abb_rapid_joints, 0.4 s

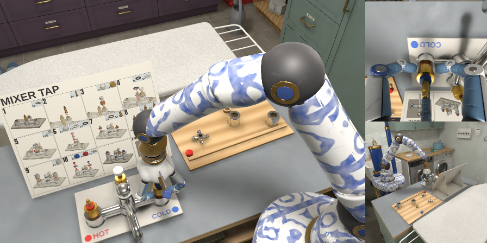R joints -46 31 3 105 -2 44 -10, 365 340 64, 0 0 -100, 50 86 0, 41, tips 0 -29 133, 24 14 132, -25 14 133. Torso joints 531. Base. Camera -121 432 853, 64 -22 -73, -35 -94 -3
MoveAbsJ [-46.0,30.8,2.7,105.0,-2.1,44.0,-9.9], vmax, fine, tool0;
g_MoveTo 41.1;
Set_thumb [0.0,-28.9,132.9];
Set_index [24.3,14.4,132.2];
Set_middle [-24.6,14.2,132.8];
Set_torso [531.2];
Set_base [0.0,0.0,0.0];

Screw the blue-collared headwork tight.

MoveAbsJ [-35.7,31.7,15.7,105.0,-11.4,44.7,-53.5], vmax, fine, tool0;
g_MoveTo 41.4;
Set_thumb [0.0,-28.8,132.9];
Set_index [24.4,14.5,131.9];
Set_middle [-24.5,14.2,132.9];
